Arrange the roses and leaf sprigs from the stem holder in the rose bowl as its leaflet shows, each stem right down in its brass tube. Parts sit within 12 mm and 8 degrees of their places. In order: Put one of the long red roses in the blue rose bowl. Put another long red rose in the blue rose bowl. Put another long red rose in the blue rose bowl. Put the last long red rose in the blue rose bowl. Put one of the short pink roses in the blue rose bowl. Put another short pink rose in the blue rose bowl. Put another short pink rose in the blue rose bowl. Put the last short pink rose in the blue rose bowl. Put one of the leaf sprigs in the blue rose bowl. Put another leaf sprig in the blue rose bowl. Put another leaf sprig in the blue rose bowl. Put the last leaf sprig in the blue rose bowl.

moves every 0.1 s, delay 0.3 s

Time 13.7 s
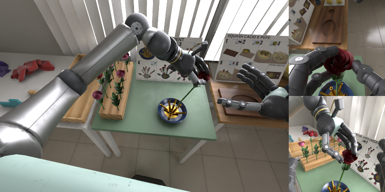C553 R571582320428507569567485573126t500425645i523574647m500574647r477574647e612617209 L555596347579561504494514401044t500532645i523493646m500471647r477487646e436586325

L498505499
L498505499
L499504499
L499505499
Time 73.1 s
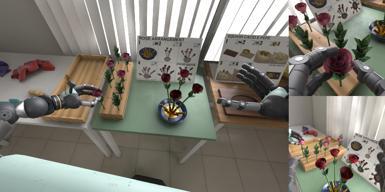C553 R571583321428507569567485573126t500425645i523574647m500574647r477574647e612617209 L439627350563546563564516424045t500533645i523493646m500471646r477487647e371600233

L500475499
L500480499
L500485500e496494504
L500493499e497495502
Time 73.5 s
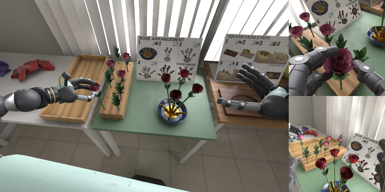C553 R571583321428507569567485573126t500425645i523574647m500574647r477574647e612617209 L439617350563546563564516424045t500533645i523493646m500471646r477488647e369597235

L500498499
hold
hold
L501489504502500499500
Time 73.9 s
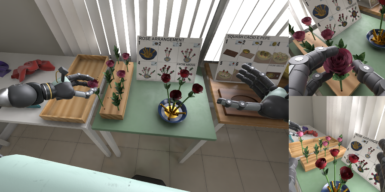C553 R571583321428507569567485573126t500425645i523574647m500574647r477574647e612617209 L439612350563546563564515424045t500533645i523493646m500471646r477488647e367595236

L501478510505500498500
L502468514506500497500
L504461515507500497500
L507455516508500496500
L511453517509500494500e496493520
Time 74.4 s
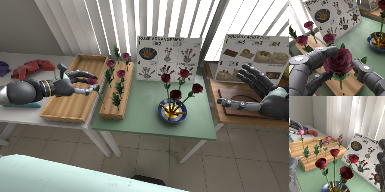C553 R571583321428507569567485573126t500425645i523574647m500574647r477574647e612617209 L439606353564541565564518425045t500533645i523493646m500471646r477488647e367595240

L519457516510501492500
L528467513510501490500
L536490506508501488500t500492499i500503499r500504499
L542515498505501487500t500491498i500504498
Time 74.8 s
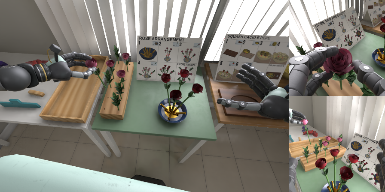C553 R571583321428507569567485573126t500425645i523574647m500574647r477574647e612617209 L443586361567529569565522427045t500533645i523493646m500471646r477488647e365592249

L541530490503500489500m500505499r500505499
L538535485501500491500
L535537482499500491500t500493499i500503499
L534538481499500492500t500494499m500504500r500504499
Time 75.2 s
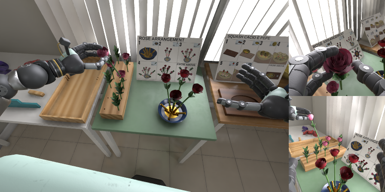C553 R571583321428508569567485573126t500425645i523574647m500574647r477574647e612617209 L460585363571510570568517428045t500533645i523493646m500471646r477487647e374605250

L533538479498500493500i500500501
L534536478497500493500i500499500m500505499
L534534477497500493500
L534533476497500493500e530515475
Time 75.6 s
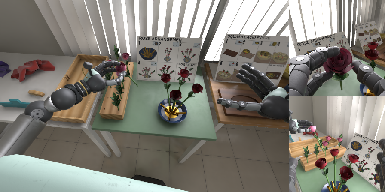C553 R571583321428508569567485573126t500425645i523574647m500574647r477574647e612617209 L473600357572503570569509428045t500533645i523495645m500470647r477487647e384616243

L532530477496499494500e527512477
L529525479496499494500
L523519484497500495500
L517513488498500497500
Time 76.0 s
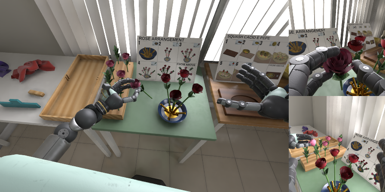C553 R571583321428507569567485573126t500425645i523574647m500574647r477574647e612617209 L490617347572498570570497428045t500533645i523495645m500470647r477487647e401626229

L509507493
hold
hold
hold
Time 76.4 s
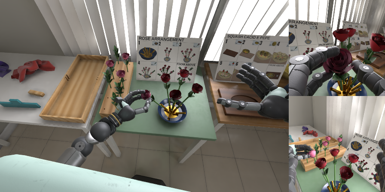C553 R571583321428507569567485573126t500425645i523574647m500574647r477574647e612617209 L499624341571497571570491429045t500533645i523495645m500470647r477487647e407628225

hold
L499499499500500499500
L498500500
hold
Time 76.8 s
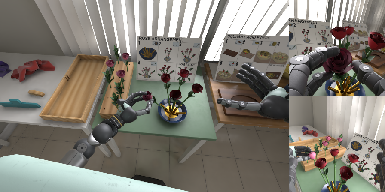C553 R571583321428507569567485573126t500425645i523574647m500574647r477574647e612617209 L500625340571497571570490429045t500533645i523495645m500470647r477487647e408628224

L498499499
hold
Li500499501r500505498
L499500499
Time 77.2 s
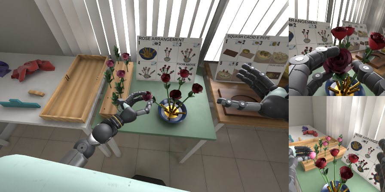C553 R571583321428507569567485573126t500425645i523574647m500574647r477574647e612617209 L499625340571496571570490429045t500533645i523495645m500470647r477487647e408628224

L499502498
L500503497501499500500
L500503496
L500504495
L500504497t500493498
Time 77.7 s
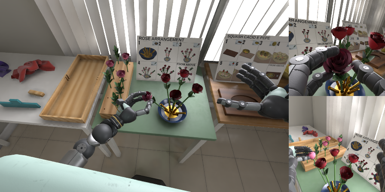C553 R571583321428507569567485573126t500425645i523574647m500574647r477574647e612617209 L499625340571496571570490429045t500533645i523494646m500471647r477488647e408628224

L502503500
L503503501
L503503501
L502503501i500501500m500506499
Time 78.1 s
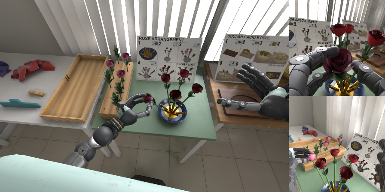C553 R571583321428507569567485573126t500425645i523574647m500574647r477574647e612617210 L500628339570496571571491430045t500533645i523494646m500471647r477488647e409628222

L502504501
L502504501
L502504500
L499499499t500491499r500505498
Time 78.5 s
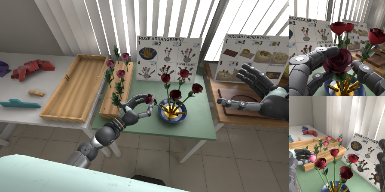C553 R571583321428507569567485573126t500425645i523574647m500574647r477574647e612617209 L501629340570496571571490430045t500533645i523494646m500471647r477488647e410629223

hold
L499499499
Li500501499
hold
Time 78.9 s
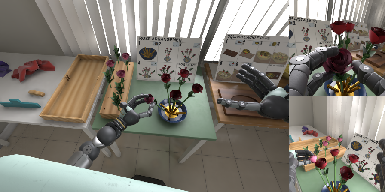C553 R571583321428507569567485573126t500425645i523574647m500574647r477574647e612617210 L502630340570496571571490430044t500533644i523494646m500471647r477488647e411629224

hold
L498497499t500495499i500499501r500504499
L497495499t500494499
L495493498
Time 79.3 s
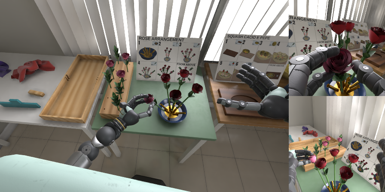C553 R571583321428507569567485573126t500425645i523574647m500574647r477574647e612617209 L502630340570496571571490430044t500532645i523495645m500470647r477488647e410629223

L494492497r500505498
L495492497
L496493498501500500500
hold
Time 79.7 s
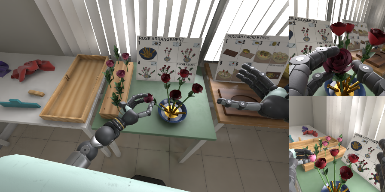C553 R571583321428507569567485573126t500425645i523574647m500574647r477574647e612617209 L501628340570496571571490430045t500533645i523494646m500470647r477488647e409629223

Li500501500
hold
hold
Lt500492498i500501499
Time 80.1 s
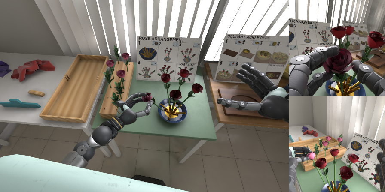C553 R571583321428507569567485573126t500425645i523574647m500574647r477574647e612617209 L499626339570496571571491430045t500533645i523495646m500471647r477488647e408628222

L499501499501500498500
L500503499502499497500
L501504500502499498500
L502504500
L502504501500500499500m500507498
L502503501t500492498
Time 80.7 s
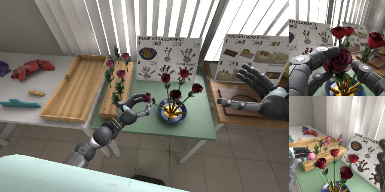C553 R571583321428507569567485573126t500425645i523574647m500574647r477574647e612617209 L499627339569493572571490430044t500532645i523495645m500470647r477488647e410628222

L502503501r500505498
L503504501
L503504501
L502503501
